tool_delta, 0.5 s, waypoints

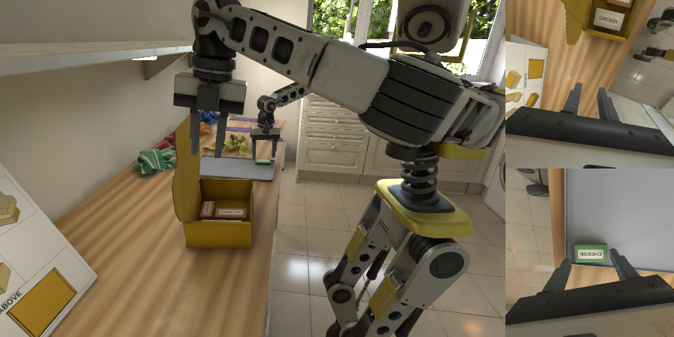R 56 444 1158, -2 100 2, -98 -1 -22, 72. L -76 181 497, -11 99 0, 99 11 0, 30. Base. Camera 487, 1 40 92, 100 -2 0

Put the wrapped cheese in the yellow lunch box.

R500500505502502527503 L500500500 B500500500
